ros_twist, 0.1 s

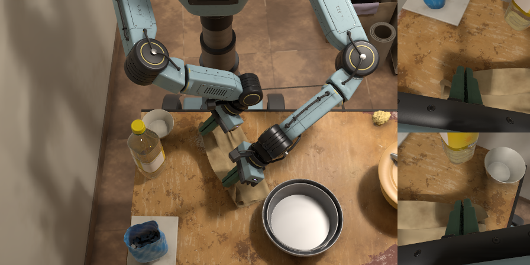R 368 -33 89, 22 -63 -75, -81 -54 21, 3. L 535 37 94, 24 -61 -76, -97 -19 -16, 2. Camera 1078 70 1468, -45 -8 -89, -4 100 -7

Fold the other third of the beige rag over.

right_twist: {linear: {x: -0.107, y: 0.190, z: -0.051}, angular: {x: 0.04, y: 0.00, z: 0.00}}
right_gripper: {position: 0.028}
left_twist: {linear: {x: -0.061, y: 0.204, z: -0.050}, angular: {x: 0.03, y: 0.03, z: -0.01}}
left_gripper: {position: 0.028}
